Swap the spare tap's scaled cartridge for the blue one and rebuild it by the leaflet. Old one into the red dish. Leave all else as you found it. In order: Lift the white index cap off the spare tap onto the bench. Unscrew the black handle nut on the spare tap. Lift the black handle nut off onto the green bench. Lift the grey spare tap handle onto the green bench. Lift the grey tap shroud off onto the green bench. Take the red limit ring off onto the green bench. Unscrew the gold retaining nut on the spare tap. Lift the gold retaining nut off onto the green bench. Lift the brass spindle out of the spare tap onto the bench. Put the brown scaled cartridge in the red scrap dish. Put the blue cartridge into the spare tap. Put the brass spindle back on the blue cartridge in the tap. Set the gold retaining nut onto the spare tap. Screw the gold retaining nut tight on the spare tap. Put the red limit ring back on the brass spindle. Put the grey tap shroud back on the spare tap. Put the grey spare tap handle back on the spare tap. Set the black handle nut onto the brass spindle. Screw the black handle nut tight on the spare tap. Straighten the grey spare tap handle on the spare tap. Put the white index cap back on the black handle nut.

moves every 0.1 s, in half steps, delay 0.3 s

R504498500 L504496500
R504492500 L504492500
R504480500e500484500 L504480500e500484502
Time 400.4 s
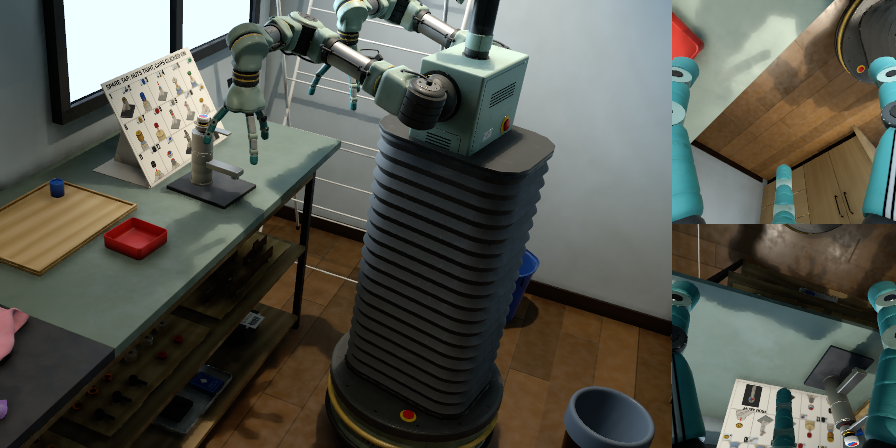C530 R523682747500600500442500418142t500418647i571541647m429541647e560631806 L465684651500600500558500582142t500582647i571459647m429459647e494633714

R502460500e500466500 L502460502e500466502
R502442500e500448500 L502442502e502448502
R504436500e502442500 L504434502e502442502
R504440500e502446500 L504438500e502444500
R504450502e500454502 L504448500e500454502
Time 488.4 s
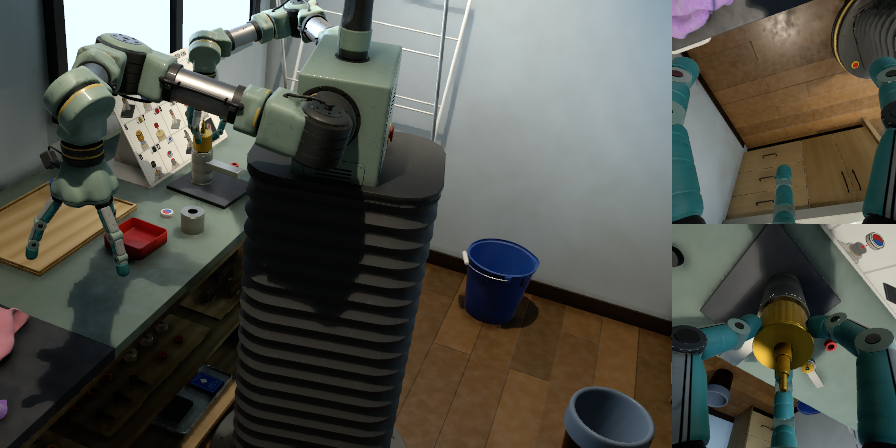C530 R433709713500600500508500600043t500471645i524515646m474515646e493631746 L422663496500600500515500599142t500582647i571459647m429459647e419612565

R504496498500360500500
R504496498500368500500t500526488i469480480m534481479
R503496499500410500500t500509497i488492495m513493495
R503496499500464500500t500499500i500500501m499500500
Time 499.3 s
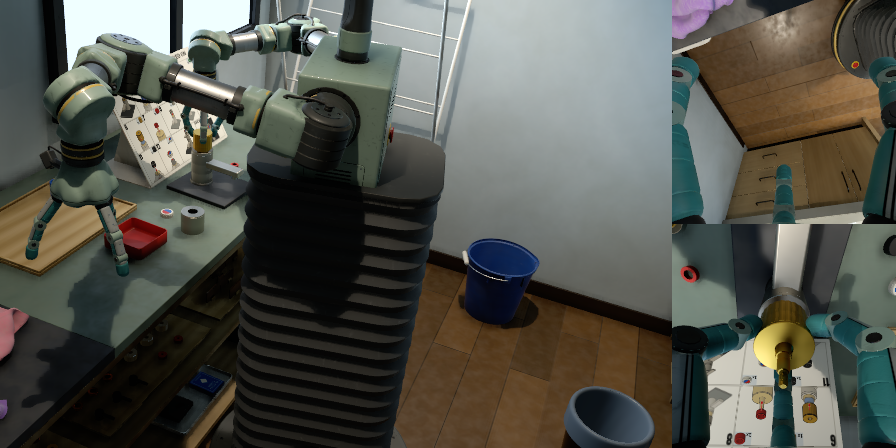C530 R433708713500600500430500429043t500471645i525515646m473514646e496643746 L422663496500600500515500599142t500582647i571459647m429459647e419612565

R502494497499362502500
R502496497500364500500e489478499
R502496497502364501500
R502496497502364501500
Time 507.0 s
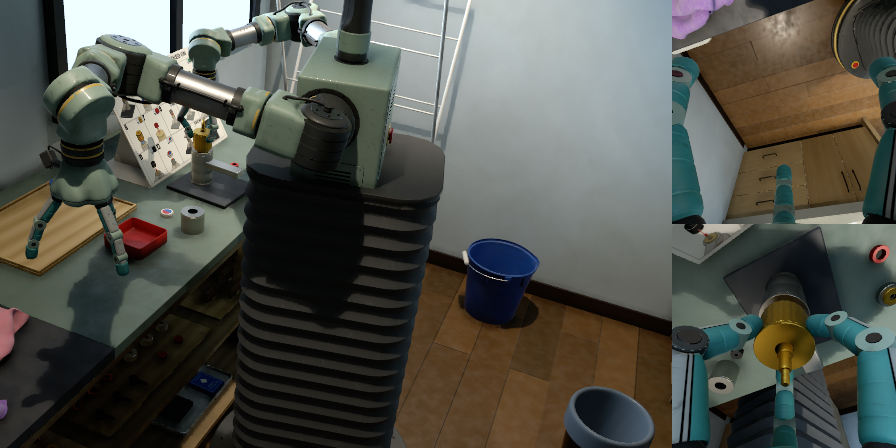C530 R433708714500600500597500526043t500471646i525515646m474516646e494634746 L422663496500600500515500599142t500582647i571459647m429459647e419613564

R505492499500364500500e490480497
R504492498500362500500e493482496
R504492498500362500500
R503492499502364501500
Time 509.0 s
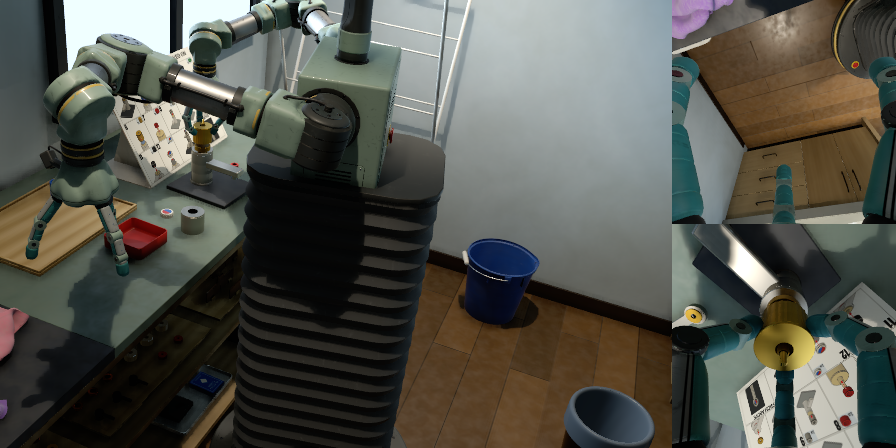C530 R433704714500600500402500519043t500472646i525515646m474516646e493625745 L422663496500600500515500599142t500582647i571459647m429459647e420613565

R504412505500508500500e506462497
R515432522501516498500
R526458547501526498500
R541490574500534500500
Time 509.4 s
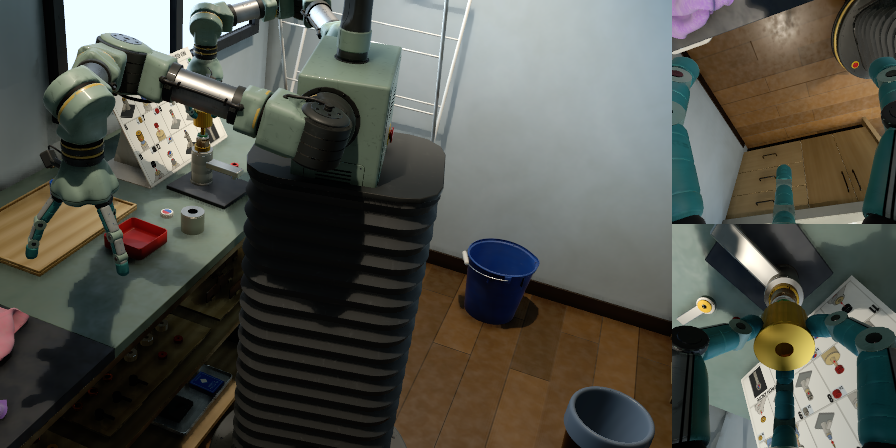C530 R433690714500600500402500520043t500472646i525515646m474516646e495619745 L422662496500600500515500599142t500582647i571459647m429459647e420612565

R551516589500540500500
R556538596500546500500
R555554598502550501500
R552568594502552501500
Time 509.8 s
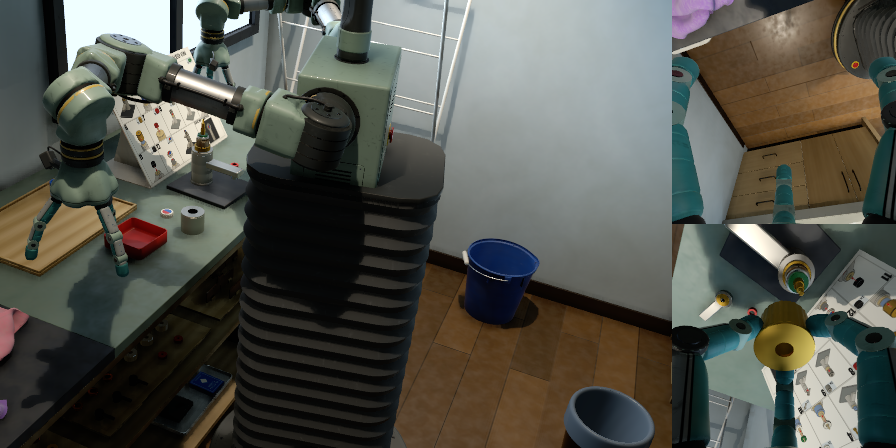C530 R437684721500600500405500532043t500472646i525515646m474516646e502618747 L422663496500600500515500599142t500582647i571459647m429459647e419612565

R550574590503552499500
R547582584501554498500
R543590578500554500500
R540598567500552500500
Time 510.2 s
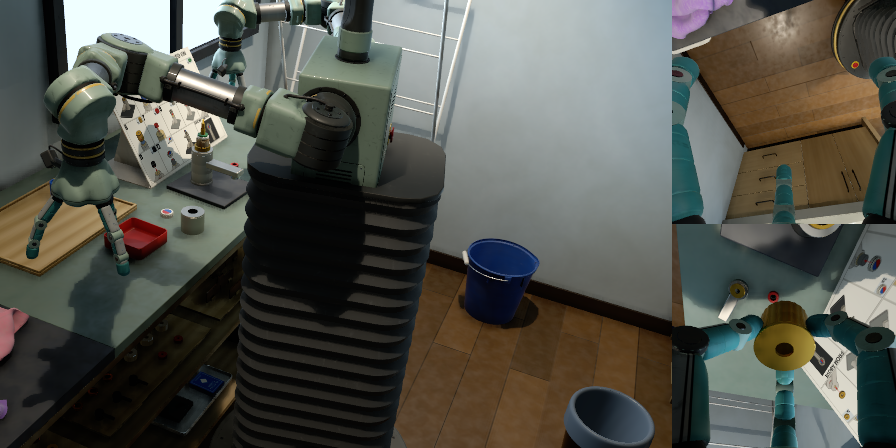C530 R446693738500600499419500558043t500472646i525515646m474516646e516625750 L422662496500600500515500599142t500582647i571459647m429459647e419612565

R536604555502550501500
R528606544502546501500
R521604532502542501500
R513592521502536501500
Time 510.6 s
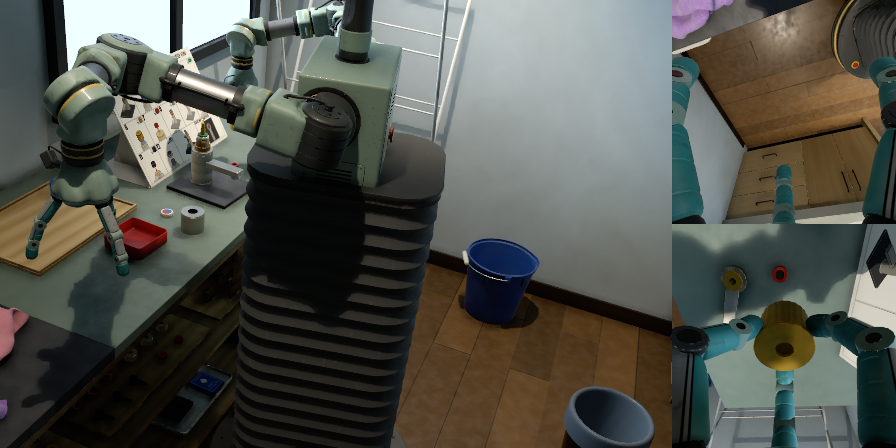C530 R454712754500600499445501584043t500472646i525515646m474516646e522631751 L422663496500600500515500599142t500582647i571459647m429459647e419612565

R507576511502530501500
R505554503500520500500
R504538498t500526488i468481481m533479480
R502518497t500509497i488493496m512492496
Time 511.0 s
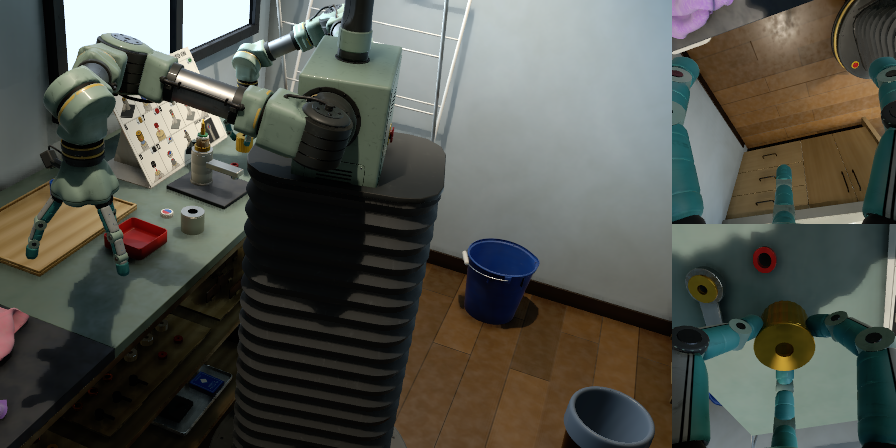C530 R457730760500600500468500595043t500472646i525515646m474516646e518635751 L422663496500600500515500599142t500582647i571459647m429459647e419612564

R502506497502502501500t500499500i501500500m499500500
R501496498501500503500t500498500i501501500m499501500
Rt500498500i502502500m498502500
R503496499500498500500t500497500i503502500m498502500
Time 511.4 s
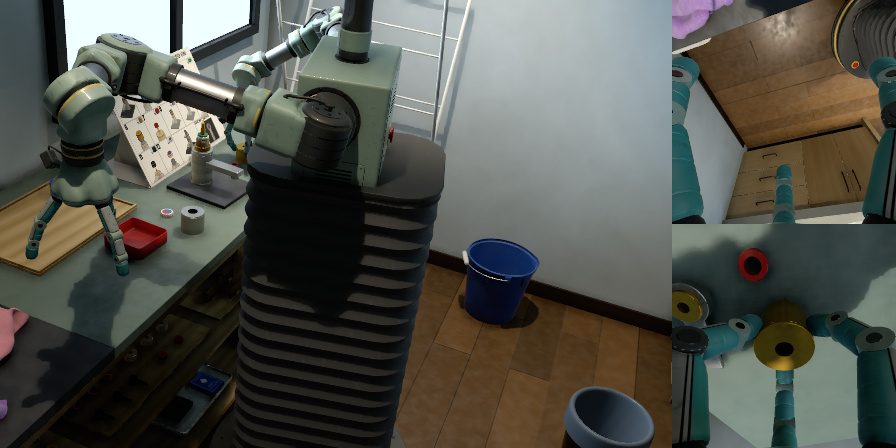C530 R458738760501600500474501597045t500470646i526515646m473516646e514637750 L422663496500600500515500599142t500582647i571459647m429459647e419612564

Rt500492500i507504500m494503500
Rm495502500
R502496497
hold
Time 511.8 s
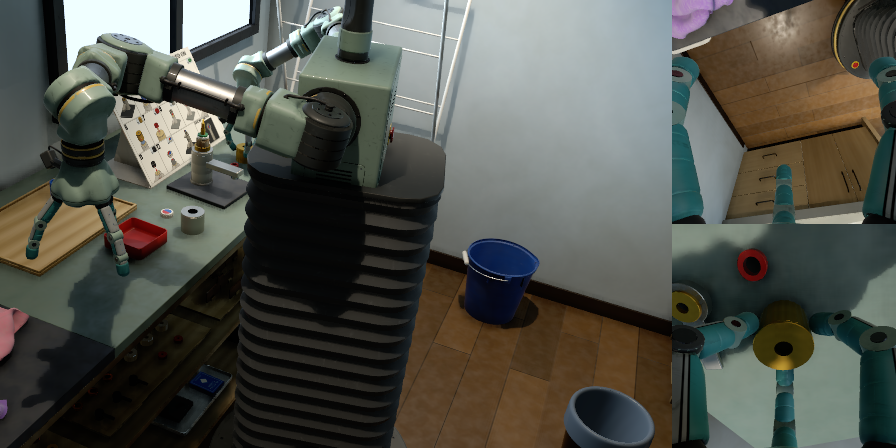C530 R458737761500600500474500597052t500466646i529517646m470519646e515637750 L422663496500600500515500599142t500582647i571459647m429459647e419612565

R502494497
R502480497
R502462497t500503500i497498500m503498500
R500434496t500511500i490494500m510494500
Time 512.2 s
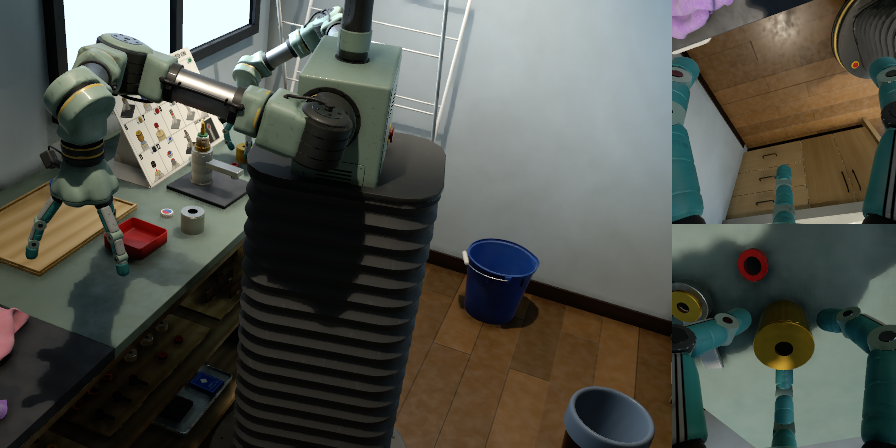C530 R458737760500600500474500597064t500460646i534520646m466520646e515637750 L422663496500600500515500599142t500582647i571459647m429459647e419612565

R499414490
R493392480t500511500i490494500m510494500
R488382465t500502500i496498499m504498499
R477378448t500514495i482489492m518489492
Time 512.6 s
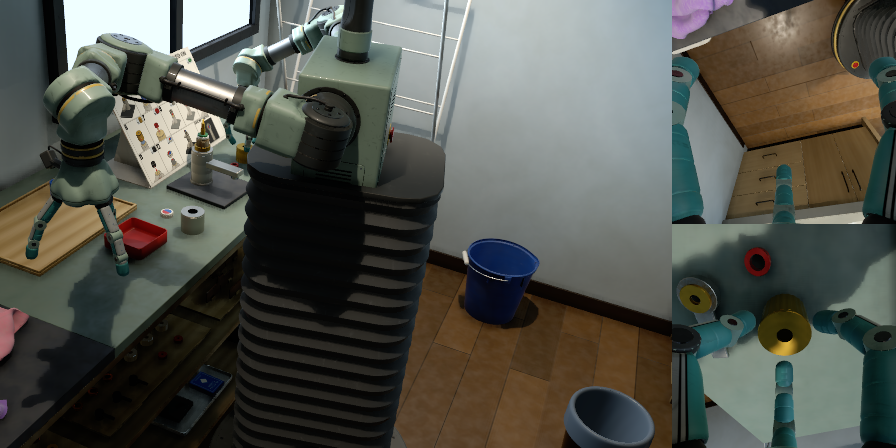C530 R458730760500600500474500597051t500467646i529517646m471517646e517636751 L422663496500600500515500599142t500582647i571459647m429459647e419612565

R469384434t500504500i497498500m504498500
R460394420i500500502
R456404411t500500501i500500501m500500501
R452416402t500516493i480489489m519489489e439462493
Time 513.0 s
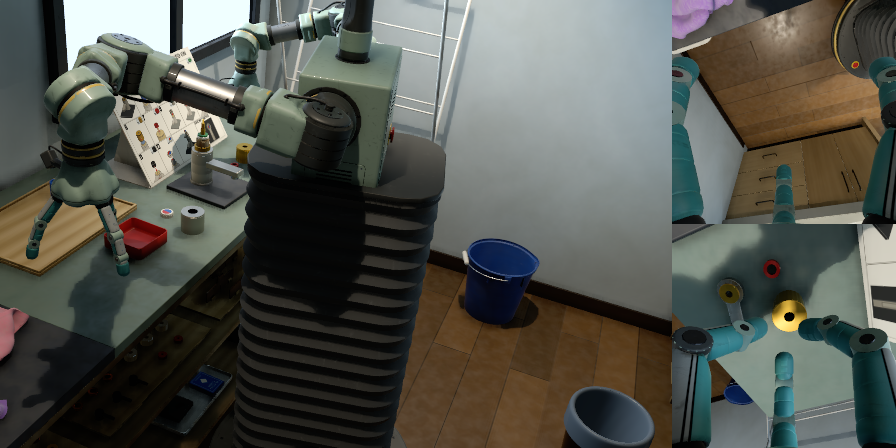C530 R455710754500600500474500597022t500479644i516509643m484509643e523632751 L422663496500600500515500599142t500582647i571459647m429459647e419612565

R448424397t500504499i495497498m505497498e429460492
R445436390t500509496i488493494m512493494e414458486
R443450389t500490505i512507507m488507507
R448470397
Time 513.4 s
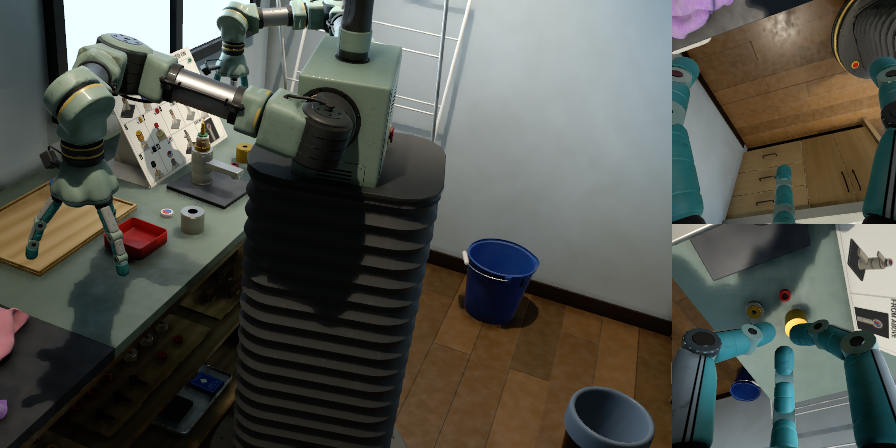C530 R447694738500600500474500597005t500487642i508505640m492505640e518628751 L422663496500600500515500599142t500582647i571459647m429459647e419612565

R455490413i511507505m489507505
R471510438
R485522462
R494518483
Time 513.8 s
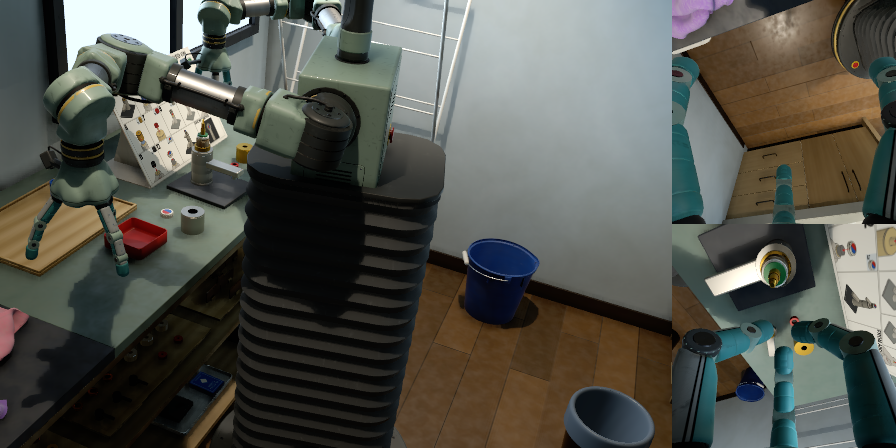C530 R437687720500600500474500597022t500479646i516509646m484509646e503622748 L422663496500600500515500599142t500582647i571459647m429459647e419613565

R499508493
hold
hold
hold
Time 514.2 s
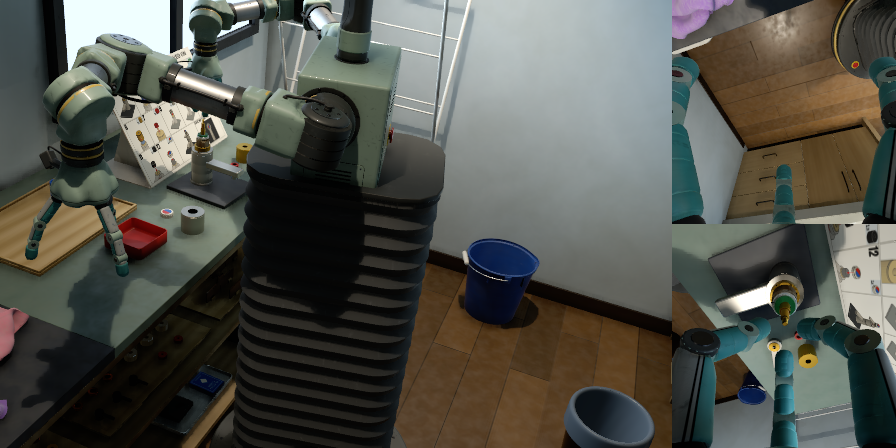C530 R434690714501600500474500597028t500478647i519511647m481511647e496622746 L422663496500600500515500599142t500582647i571459647m429459647e419612565

R501512498
R501528498
R503548499
R503558499
R503556499
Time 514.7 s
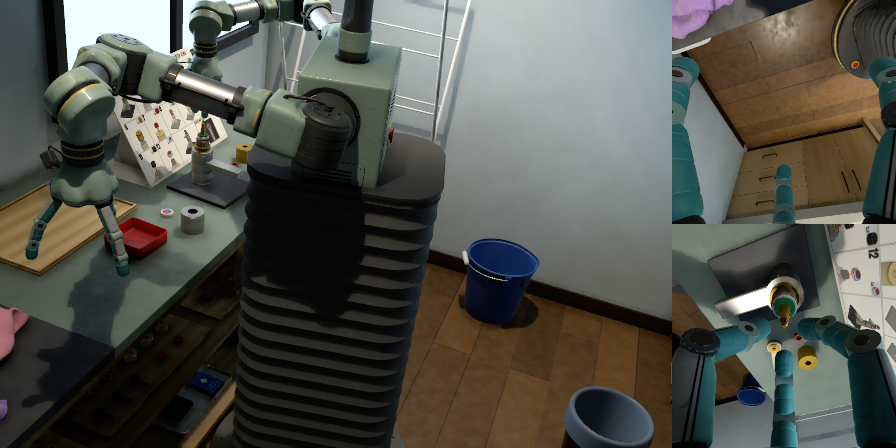C530 R433691713500600500474500597028t500478647i519511647m481511647e496622746 L422663496500600500515500599142t500582647i571459647m429459647e420612565

R502542497t500505500i497498500m503498500
R502522497i496497500m504497500
R502508497t500506500i496497500
Rt500506500i496497500m504497500
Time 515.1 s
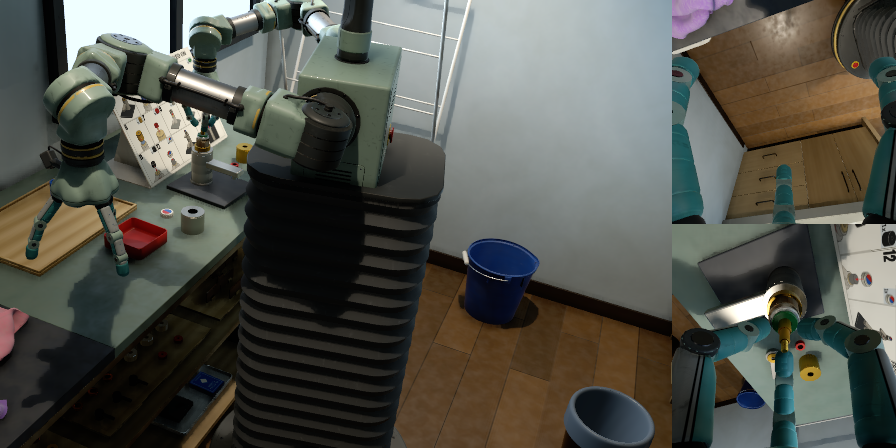C530 R433701714500600500474500597028t500478647i519511647m481511647e494626746 L422663496500600500515500599142t500582647i571459647m429459647e419612565

Rt500505500i496498500m504498500
Rt500506500i495498500m505498500
Rt500505500i495498500m505498500
Rt500501500i499500500m502499500
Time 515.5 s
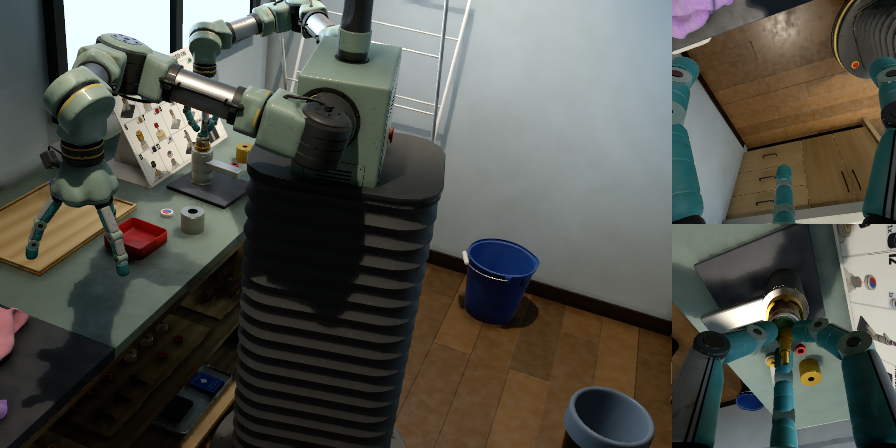C530 R433704713500600500474500597015t500486647i514508647m486508647e494628746 L422663496500600500515500599142t500582647i571459647m429459647e419612565

Rt500506496i492495495m508495495
Rt500512493i485491490m515491490
Rt500517490i479488486m520488486
Rt500516491
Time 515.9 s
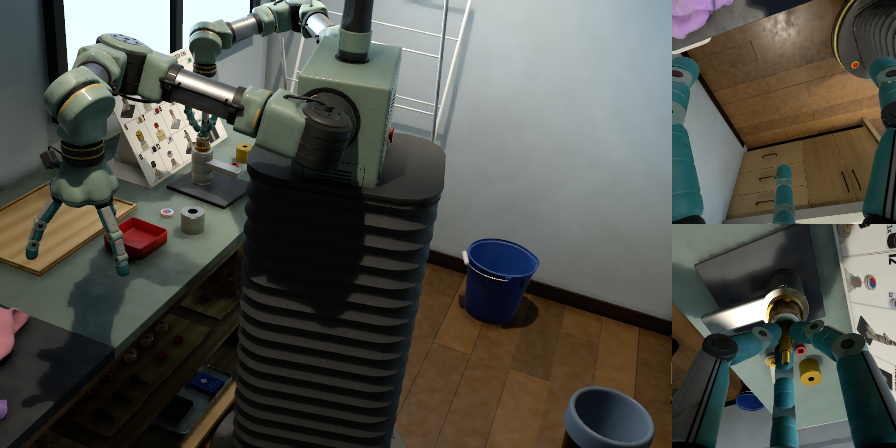C530 R433703713500600500474500597010t500488648i512507648m488507648e494628746 L422663496500600500515500599142t500582647i571459647m429459647e419612565

R501490498m519489487
R501478498i481489487
R498466487
R493464468
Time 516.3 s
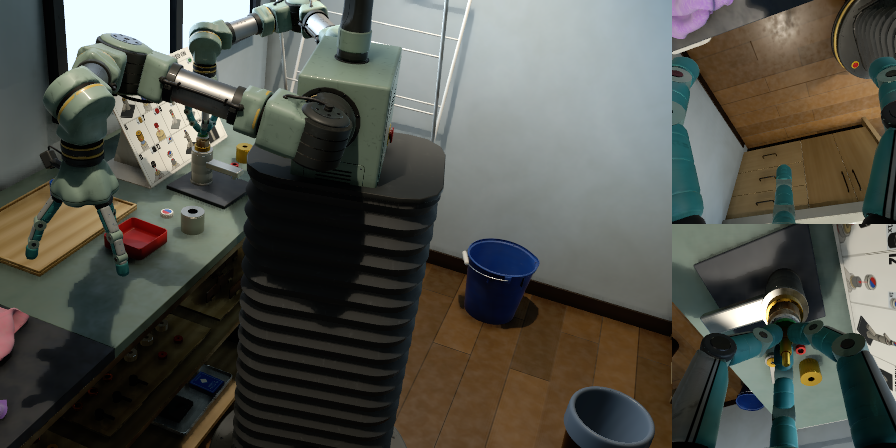C530 R433704713500600500474500597007t500490646i511506646m489506646e494628746 L422663496500600500515500599142t500582647i571459647m429459647e419612565

R484474440
R477496415
R472524396
R470552391
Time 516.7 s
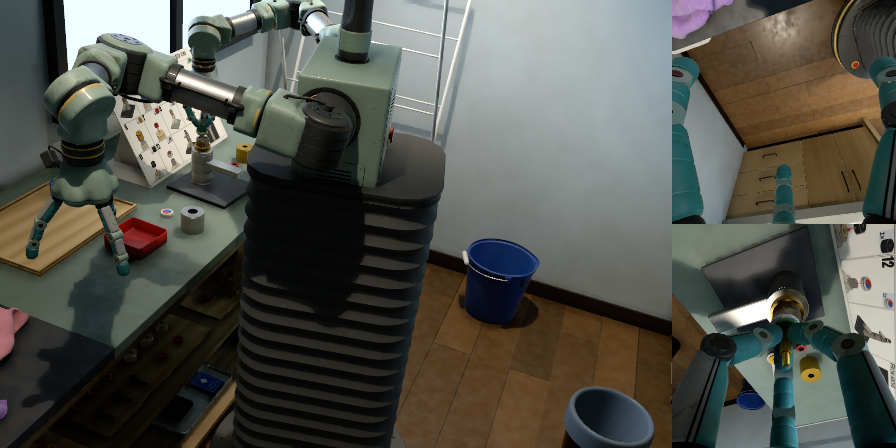C530 R432699711500600500474500597007t500490646i511506646m489506646e493626745 L422663496500600500515500599142t500582647i571459647m429459647e419612565

R474578400
R478598414
R485608434
R489614450e451564461
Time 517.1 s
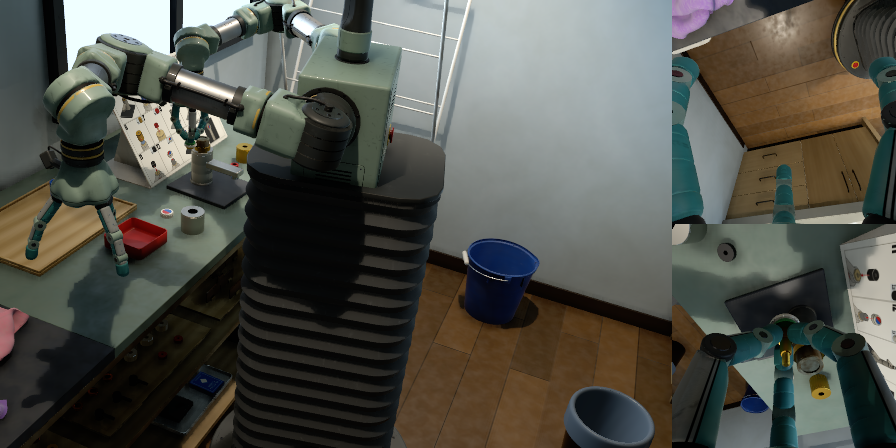C530 R427704693501600500474500597007t500490646i511506646m489506646e481627740 L422663496500600500515500599142t500582647i571459647m429459647e419612565

R494608469
R496594482
R499574490
R500552496
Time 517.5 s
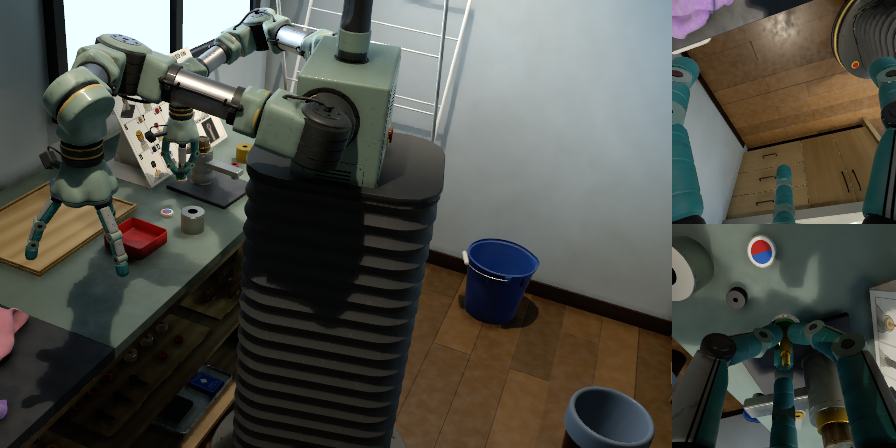C530 R424724682501600500474500597007t500490646i511506646m489506646e469638732 L422663496500600500515500599142t500582647i571459647m429459647e419612565

R501532498t500508496i490494494m510495494
R503514499t500499500i499500500m501500500
Rt500498500i501501500m499501500
Rt500497500i502501500m498501500
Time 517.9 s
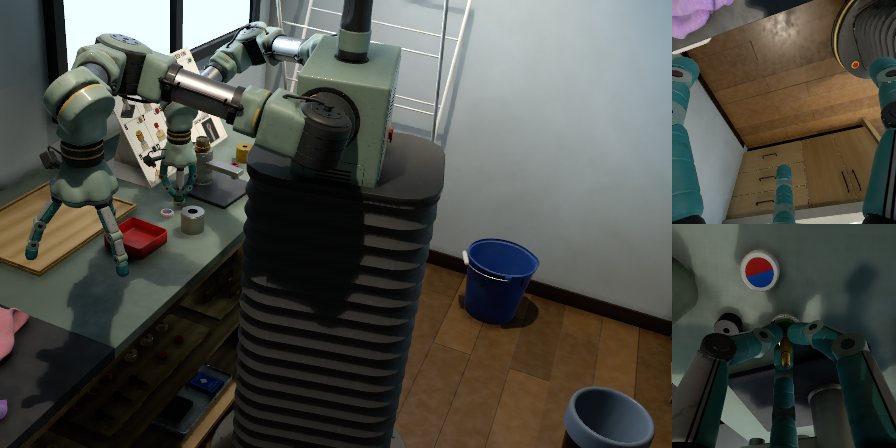C530 R423737680501600500474500597007t500490646i511506646m489506646e465647728 L422663496500600500515500599142t500582647i571459647m429459647e419612565

Rt500497499i503502499m497502499
Rt500492500i507504500m493504500
Rt500492500
Ri504502500
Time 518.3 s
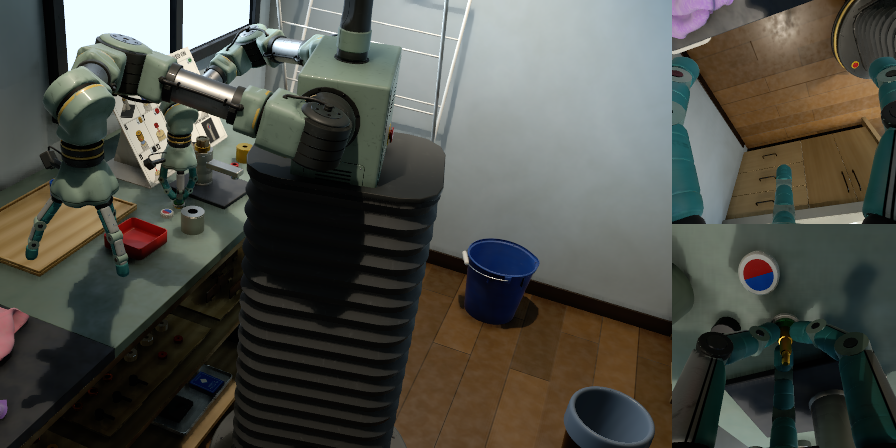C530 R423739680500600500474500596012t500487646i513507647m488507647e465648727 L422663496500600500515500599142t500582647i571459647m429459647e419612565

hold
hold
hold
hold
R502498501
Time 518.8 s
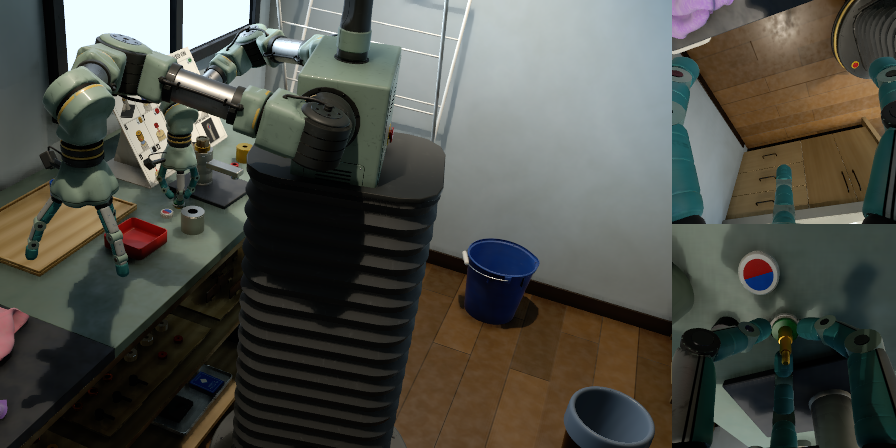C530 R423738680500600500474500597027t500479646i519511646m481511647e465648727 L422663496500600500515500599142t500582647i571459647m429459647e419612565

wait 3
R503484499
R503466499t500495500i504503500m496502500
R502442501t500489500i510506500m491506500
R503424502
R504402505
R507388511
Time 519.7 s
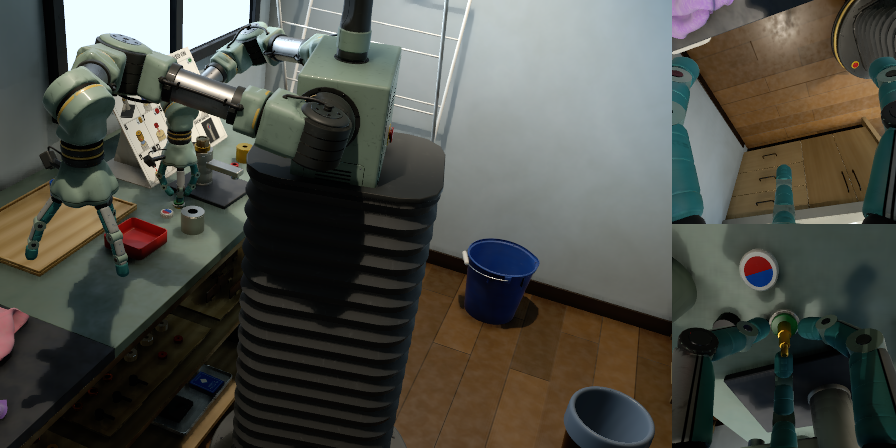C530 R423735680500600500474500597032t500476646i521512646m479512647e466647728 L422663496500600500515500599142t500582647i571459647m429459647e419612565

R509384528
R515390546
R522402570
R529418586
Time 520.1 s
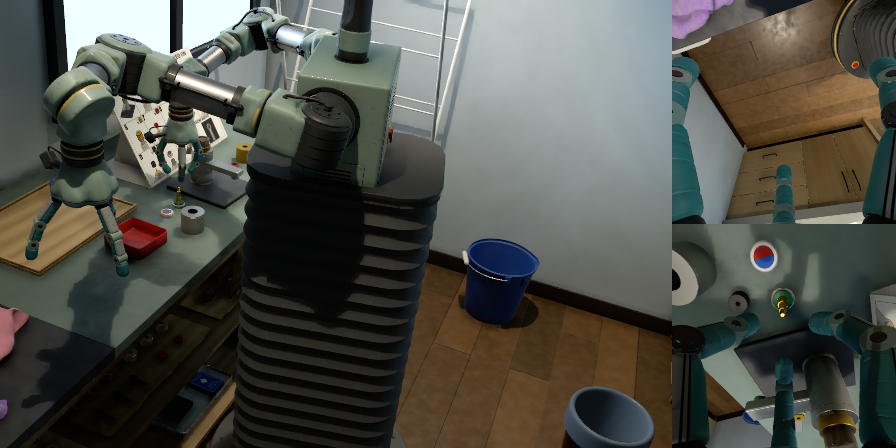C530 R424719682500600500474500597049t500468646i529516646m472517647e468638731 L422663496500600500515500599142t500582647i571459647m429459647e419612565

R533440599
R536464603
R532490597
R525510581
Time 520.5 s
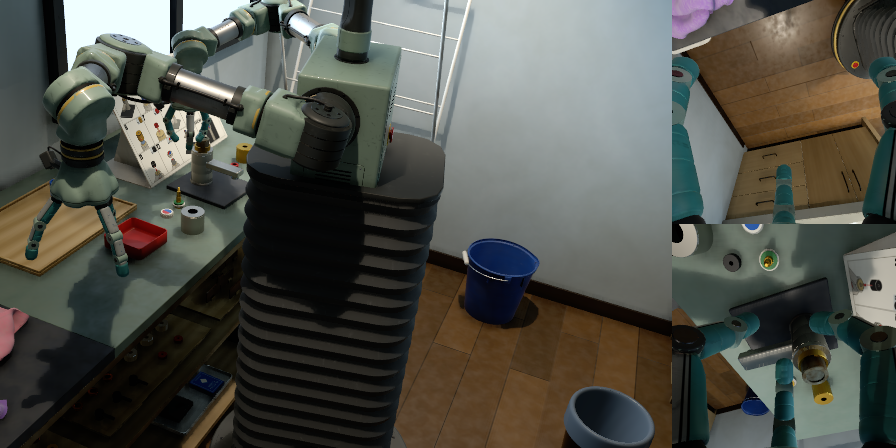C530 R428702694500600500474500597050t500468646i529517646m472517647e478627738 L422663496500600500515500599142t500582647i571459647m429459647e419612565

R518522554
R510524531
R505516512
hold
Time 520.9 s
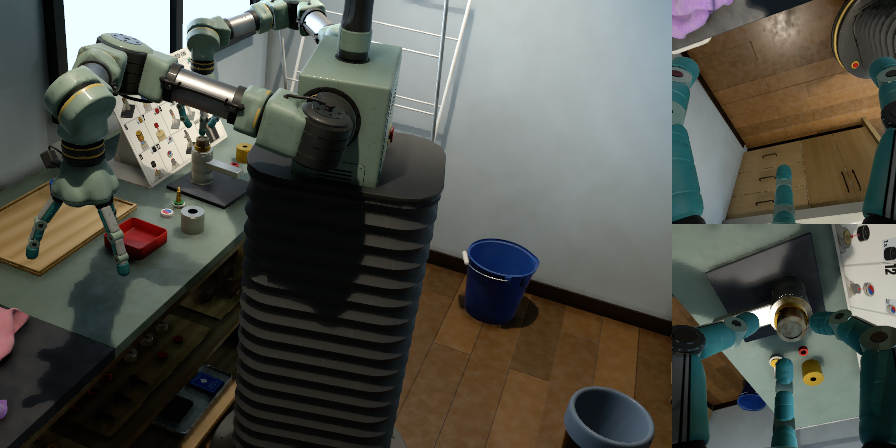C530 R433701711500600499474501597050t500468646i529517646m472517647e492626745 L422663496500600500515500599142t500582647i571459647m429459647e419612565

hold
hold
hold
hold
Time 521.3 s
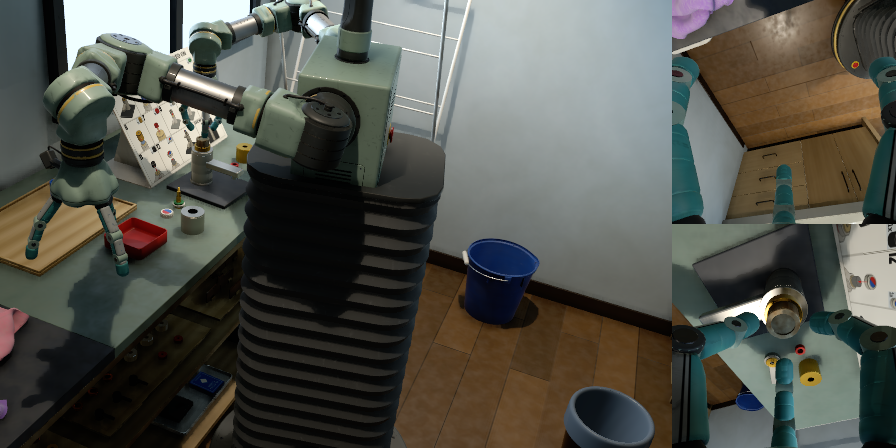C530 R433704714500600500474500597050t500468646i529517646m472517647e494628746 L422663496500600500515500599142t500582647i571459647m429459647e419612565

hold
R502496497
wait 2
R502514497
R501530498
R501540498
R501536498t500503500i497498500m504497500
R502522497t500504500i496498500
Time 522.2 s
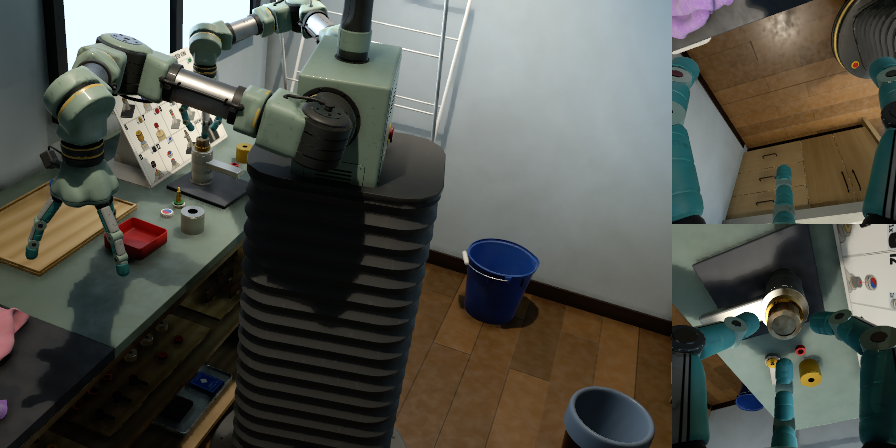C530 R433704714500600500474500597050t500468646i529517646m472517647e494628746 L422663496500600500515500599142t500582647i571459647m429459647e419612565

R502510497500502500500t500504500m504497500
Rt500504500i496498500m505497500
R501496498500500500500t500504500i496498500m505497500
Rt500504501m505497500
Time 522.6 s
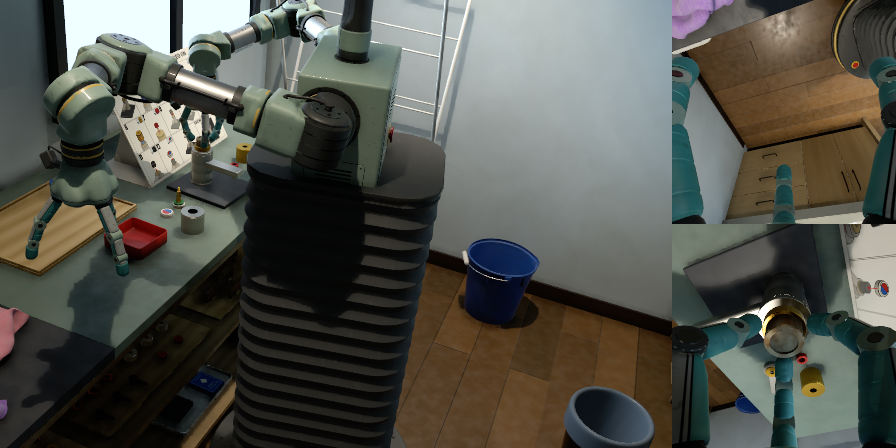C530 R433711713500600500474500597043t500471646i526515646m475514647e493631745 L422663496500600500515500599142t500582647i571459647m429459647e419612565

Rt500504500i496498500m505497499
Rt500505500i496498500m501500499
Rt500500499i499499501
Rt500508497i491494496m511493495
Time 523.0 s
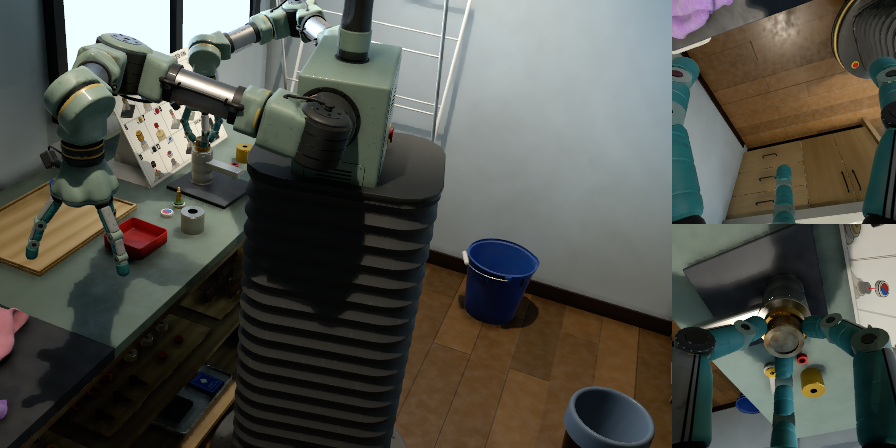C530 R433711713501600500474500597033t500475647i522513646m479512647e492631745 L422663496500600500515500599142t500582647i571459647m429459647e419612565

R503494499t500514494i483490491m520488490
R503484499t500516493i481489489m520488489
R501470498i482490490m519489490
R502456497
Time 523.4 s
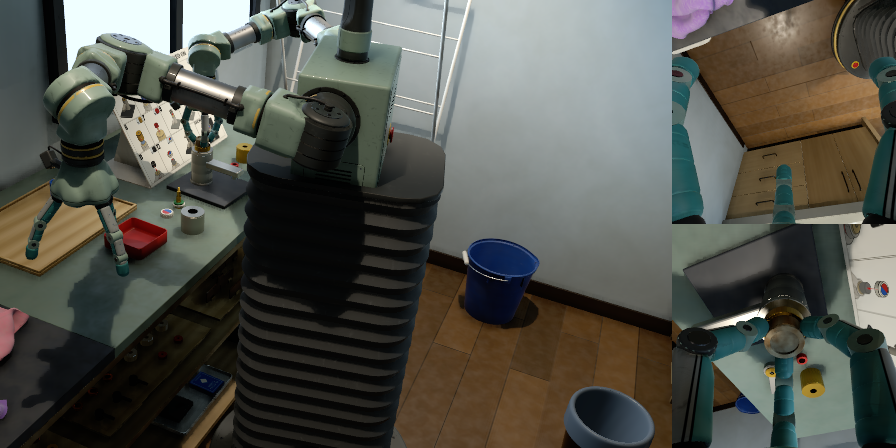C530 R433711713500600500474500597031t500477646i521512647m480512646e492631745 L422663496500600500515500599142t500582647i571459647m429459647e419612565

R505446499
R525436505
R549432512500502500500
R580440520500504500500
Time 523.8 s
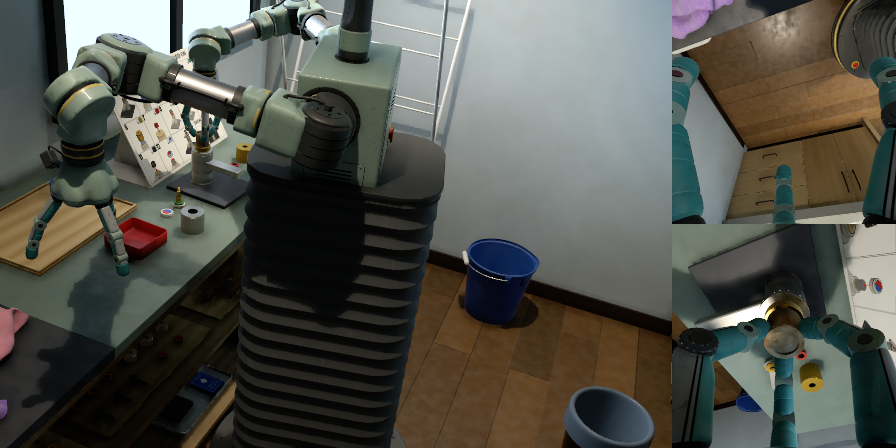C530 R433707713500600500474500597029t500478646i520511646m481511646e493629745 L422663496500600500515500599142t500582647i571459647m429459647e419612565

R603456526500506500500
R606478528500506500500t500514494i482491491
R592496525500506500500t500516493i479490489m521488489
R565512516500506500500t500519491i477488486m524486486
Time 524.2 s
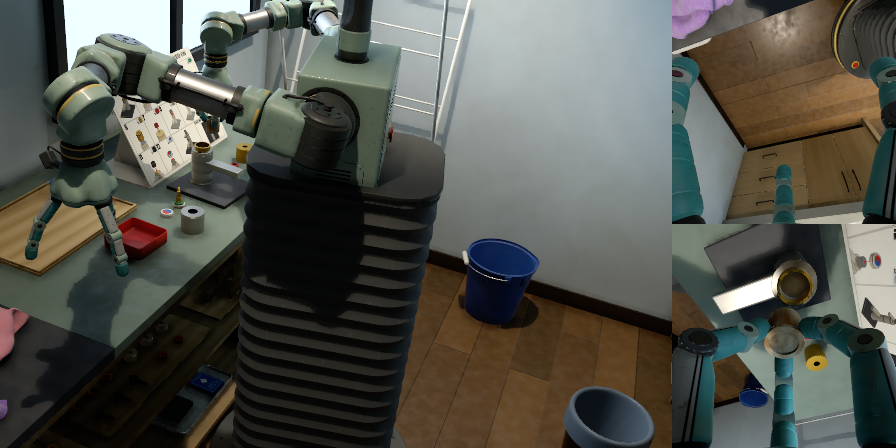C530 R442696716500600500475500597029t500478646i520511646m481511646e502626748 L422663496500600500515500599142t500582647i571459647m429459647e419612565

R541518509t500514494i482491491m519489491
R520516502501504498500m519489490
hold
hold
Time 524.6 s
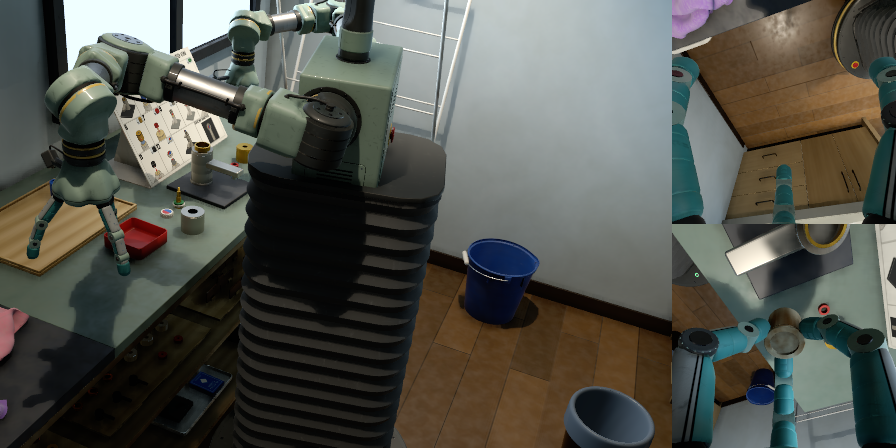C530 R457696720499600499479500598029t500478646i520512646m481511646e520629751 L422662496500600500515500599142t500582647i571459647m429459647e419612565

hold
hold
B500500505
B500500515
B500500527
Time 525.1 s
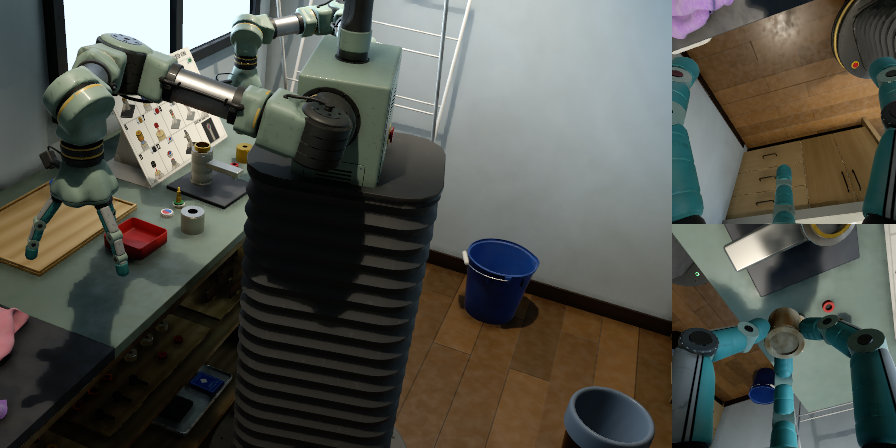C530 R458698721500600500480500598029t500478646i520512646m481511646e522630751 L422663496500600500515500599142t500582647i571459647m429459647e419612565

B500500538
B500500548
B500500558
B500500566
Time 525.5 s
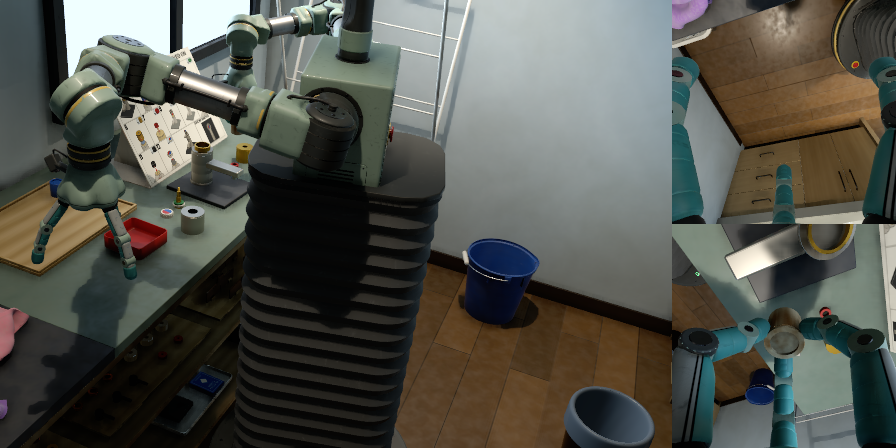C530 R454698718500600500477500597029t500478646i520512646m481511646e516630751 L426662492500600500511500599142t500582647i571459647m429459647e421612561

B500500573
B500500578
B500500582
B500500585
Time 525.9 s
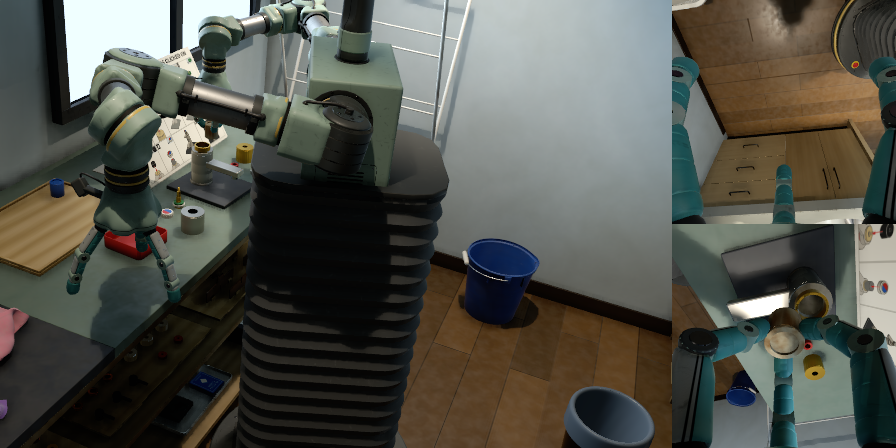C530 R440698708500600500464500593029t500478646i520512646m481511646e494630747 L441663480500600500498500600142t500582647i571459647m429459647e429612545

B500500585
B500500584
Ri482491490m520490490 B500500581
B500500578
